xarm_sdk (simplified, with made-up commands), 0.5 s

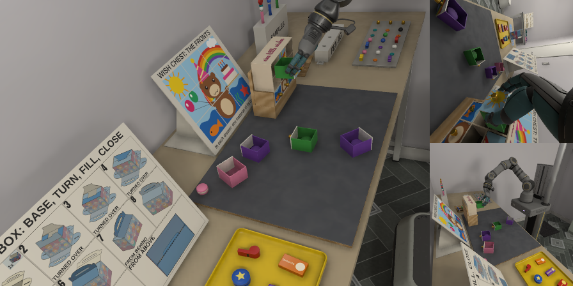R 557 27 168, 54 -7 -84, 13 99 0, 48, tips 13 6 105, 17 67 105, 3 67 105. Base. Camera 311 948 677, 41 -68 -61, -91 -38 -19
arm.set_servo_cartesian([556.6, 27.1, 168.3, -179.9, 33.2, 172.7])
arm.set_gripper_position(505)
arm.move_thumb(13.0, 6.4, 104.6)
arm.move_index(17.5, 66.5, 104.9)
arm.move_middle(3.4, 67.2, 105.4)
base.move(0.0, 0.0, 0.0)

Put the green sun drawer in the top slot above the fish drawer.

arm.set_servo_cartesian([560.7, 26.9, 168.9, -179.3, 35.3, 173.9])
arm.set_gripper_position(350)
arm.move_thumb(13.0, 15.7, 104.5)
arm.move_index(17.9, 59.9, 104.5)
arm.move_middle(3.4, 63.8, 104.3)
